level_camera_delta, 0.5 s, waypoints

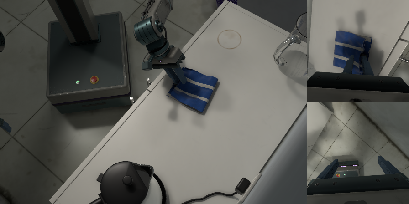R -702 1139 430, 0 100 0, -99 0 -11, 110. L -5 1013 546, 43 83 -37, -78 54 32, 22. Camera 1839, -8 91 42, 100 9 0

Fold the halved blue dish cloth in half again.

R500500500500500500500 L497495501500500500501
